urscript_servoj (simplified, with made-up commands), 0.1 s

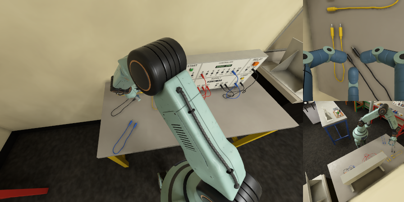R joints -33 43 94 127 -40 110, 557 227 140, 43 -29 -86, -70 49 -52, 24, tips 0 -20 133, 17 10 133, -17 10 132. Torso joints 320. Base. Head -9 54. Camera 40 199 762, 58 -9 -81, -15 -99 0
servoj([-0.5821, 0.7552, 1.6379, 2.2118, -0.6930, 1.9221])
rq_move(212)
set_thumb([0.000, -0.020, 0.133])
set_index([0.017, 0.010, 0.133])
set_middle([-0.017, 0.010, 0.132])
set_torso([0.320])
set_base([0.000, 0.000, 0.0000])
set_head([-0.1511, 0.9486])

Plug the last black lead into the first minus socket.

servoj([-0.6464, 0.9426, 1.3924, 2.2557, -0.8216, 2.0046])
set_thumb([0.000, -0.020, 0.134])
set_index([0.018, 0.011, 0.132])
set_head([-0.1482, 0.9479])
